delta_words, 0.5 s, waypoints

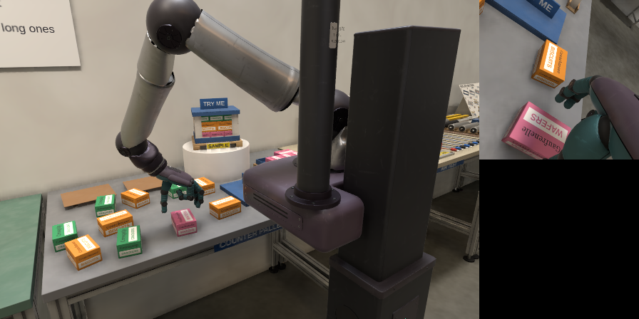R -182 380 803, 0 100 0, 92 0 38, 81, tips 15 -2 125, 24 94 126, 6 94 126, -10 40 66, -21 39 59. Base. Camera 1275, -1 29 96, 100 3 0

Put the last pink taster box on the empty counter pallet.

R right 3 down 29 tipaway 0 close 6t499504500i500497500m500496499r500500499l500500499 B500500500
